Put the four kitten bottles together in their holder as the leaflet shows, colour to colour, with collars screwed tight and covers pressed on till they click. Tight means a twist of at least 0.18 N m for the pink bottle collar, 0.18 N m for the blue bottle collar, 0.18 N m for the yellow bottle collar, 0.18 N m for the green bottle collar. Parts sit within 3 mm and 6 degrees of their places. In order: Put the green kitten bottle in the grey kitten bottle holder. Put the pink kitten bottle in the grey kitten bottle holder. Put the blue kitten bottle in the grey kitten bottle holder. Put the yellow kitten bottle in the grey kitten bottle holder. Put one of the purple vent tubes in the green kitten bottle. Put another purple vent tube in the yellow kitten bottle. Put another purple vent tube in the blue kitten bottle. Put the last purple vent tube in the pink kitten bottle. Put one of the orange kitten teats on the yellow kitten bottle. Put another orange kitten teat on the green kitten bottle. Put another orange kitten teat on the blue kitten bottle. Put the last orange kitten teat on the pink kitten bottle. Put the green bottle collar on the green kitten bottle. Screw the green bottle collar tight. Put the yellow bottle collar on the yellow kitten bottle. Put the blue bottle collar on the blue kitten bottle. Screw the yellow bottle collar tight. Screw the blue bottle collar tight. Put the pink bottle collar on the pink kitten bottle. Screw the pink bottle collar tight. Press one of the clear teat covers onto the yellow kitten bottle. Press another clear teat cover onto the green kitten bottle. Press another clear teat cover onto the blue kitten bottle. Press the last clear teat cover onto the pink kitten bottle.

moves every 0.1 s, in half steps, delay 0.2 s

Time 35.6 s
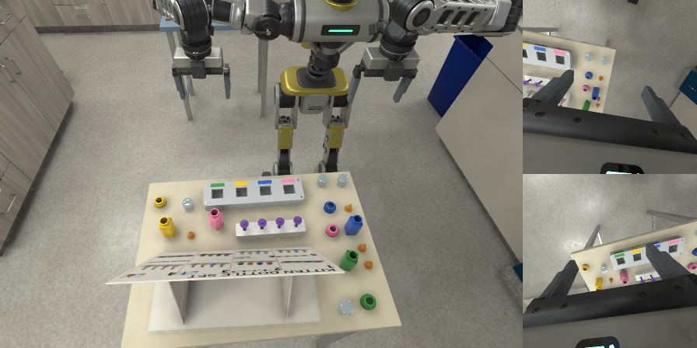C553 R458625411500600500600500505110e429589474 L568616401500600500600500506110e633575428

hold
B500500498
B500500491
B500500482
B500500473
R498500502 L498500500 B500500465
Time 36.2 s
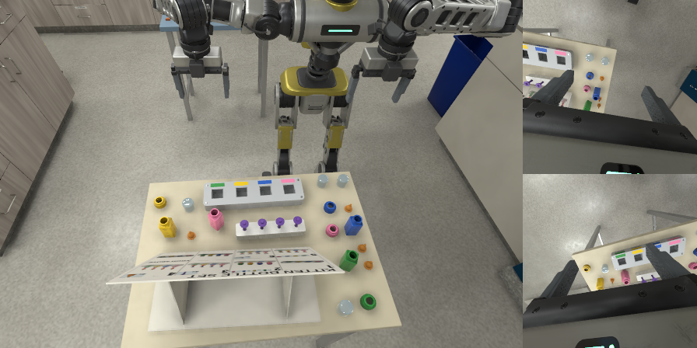C553 R457625412500600500600500504110e429589475 L566616400500600500600500504110e633575427

B500500457
B500500449
B500500442
L498500500 B500500436
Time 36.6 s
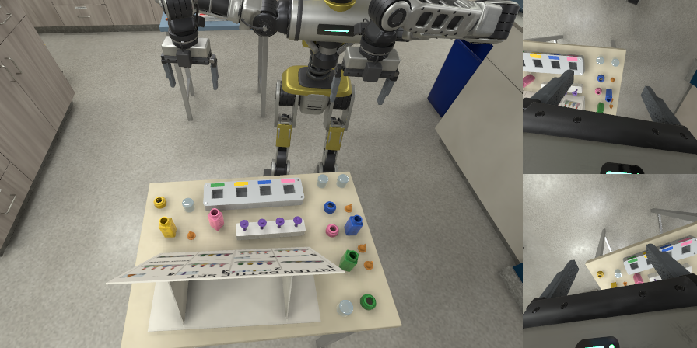C553 R448625424500600500600500493110e427589488 L555617400500600500600500493110e625575420

B500500431
R498500502 B500500426
B500500422
B500500419
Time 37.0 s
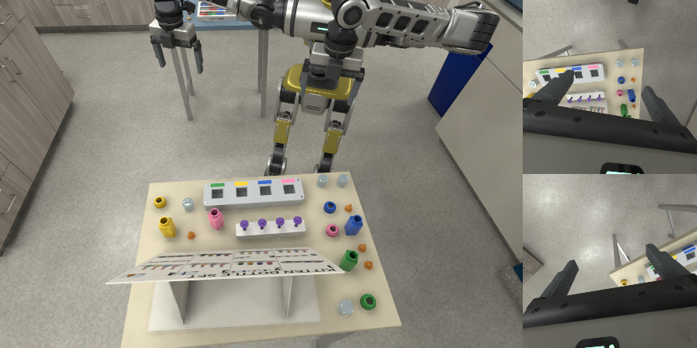C553 R435625446500600500596500473110e427590512 L535617402500600500596500473110e608575408

B500500417
B500500416
B500500416
B500500418
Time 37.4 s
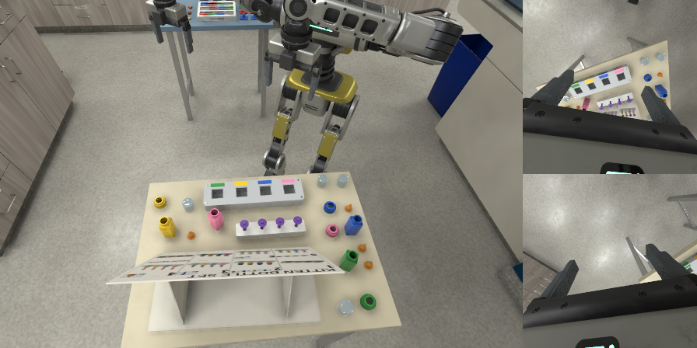C553 R425625477500600500587500451110e433590542 L512617409500600500587500451110e585575398

B500500420
B500500423
B500500426
B500500431
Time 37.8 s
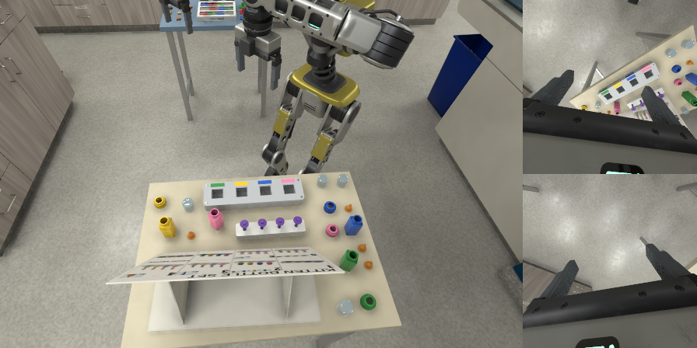C553 R423625509500600500573500431110e447590571 L491617423500600500573500431110e559575394

B500500437
B500500443
R500500498 B500500450
B500500458
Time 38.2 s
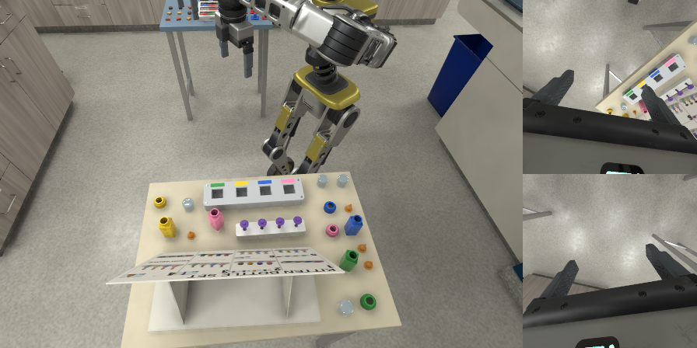C553 R428625536500600500558500418110e464590592 L477617437500600500558500418110e537575396

R500500498 B500500466
L502500498 B500500475
B500500484
R500500498 B500500492
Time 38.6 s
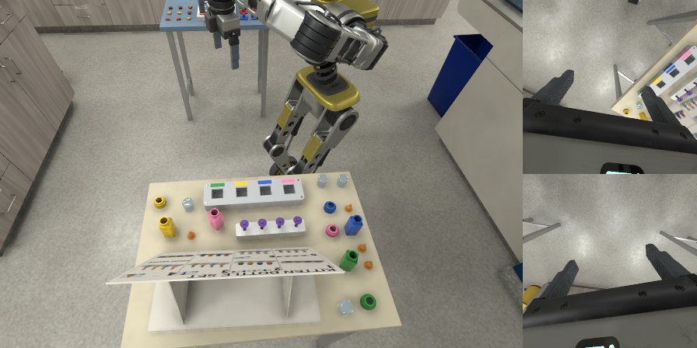C553 R433625550500600500547500412110e476590603 L470617447500600500548500412110e523575399

B504500500
B512500507
R498500498 B523500513
B533501519
